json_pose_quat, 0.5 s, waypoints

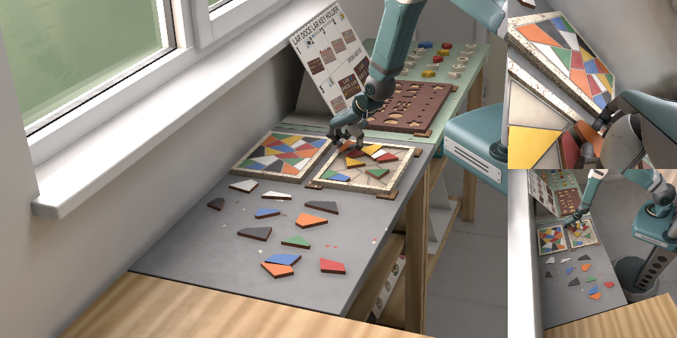R 599 181 22, 10 -15 -98, 85 53 1, 12, tips 18 28 107, 17 64 108, 7 44 68. Base. Camera -1030 974 866, 85 -28 -44, -34 -94 -8
{"arm": {"position": [0.599, 0.181, 0.022], "rotation": [0.082, 0.485, 0.870, -0.042], "gripper": 0.012, "thumb": [0.018, 0.028, 0.107], "index": [0.017, 0.064, 0.108], "middle": [0.007, 0.044, 0.068]}, "base": [0.000, 0.000, 0.000]}

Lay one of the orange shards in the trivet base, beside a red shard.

{"arm": {"position": [0.599, 0.182, 0.017], "rotation": [0.090, 0.483, 0.871, -0.035], "gripper": 0.008, "thumb": [0.018, 0.029, 0.106], "index": [0.018, 0.062, 0.107], "middle": [0.007, 0.044, 0.067]}}
